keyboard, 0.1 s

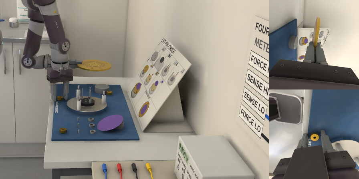R -263 619 1505, 0 100 0, 87 -1 49, 40. L -208 531 1693, 100 0 2, 0 -100 1, 8. Base. Camera 642, 3 35 94, 100 -8 0

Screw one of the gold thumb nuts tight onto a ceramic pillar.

R> q1 x22 L> x8
